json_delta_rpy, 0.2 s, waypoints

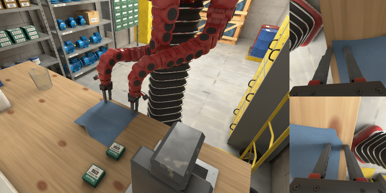R 126 -532 909, 2 -3 -100, -71 71 -4, 33. L 276 -370 909, 2 -3 -100, 71 -71 4, 32. Camera 976 -476 1583, -77 19 -62, 22 98 2

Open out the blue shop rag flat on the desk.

{"right": {"position": {"x": 0.0, "y": -0.1, "z": -2.3}}, "left": {"position": {"x": 0.0, "y": -0.1, "z": -3.2}}}
